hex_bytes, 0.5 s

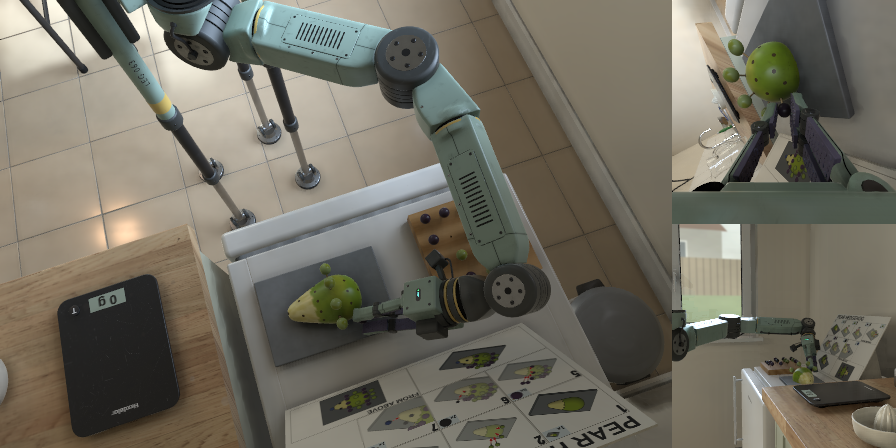R 3 791 112, -80 60 -5, 60 77 -22, 16. Base. Camera 1699, -6 94 32, 100 6 0

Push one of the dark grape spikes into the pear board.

800800800800800800BE4800800800
